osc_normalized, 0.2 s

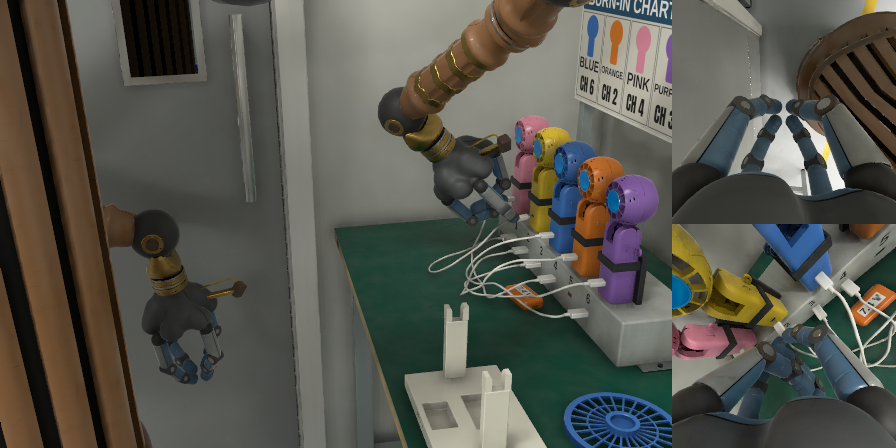R 734 35 912, 62 -33 -71, -62 33 -71, 0, tips 0 35 114, 9 1 176, -1 -7 139, -9 1 177. L 205 281 670, 16 0 -99, 34 -94 6, 16, tips 0 18 179, 18 0 178, 0 -18 179, -17 0 178. Base. Camera -193 -755 1386, 52 76 -38, 81 -58 -4

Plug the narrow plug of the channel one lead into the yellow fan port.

[0.005, 0.005, 0.003, 0.000, 0.000, 0.000, 1.00, 0.000, 0.000, 0.000, 0.000, 0.000, 0.000, 0.000, 0.000, 0.000, 0.000, 0.000, 0.000, 0.000, 0.000, 0.000, 0.000, 0.000, 0.000, 0.84, 0.000, 0.000, 0.000, 0.000, 0.000, 0.000, 0.000, 0.000, 0.000, 0.000, 0.000, 0.000, 0.000, 0.000, 0.000]
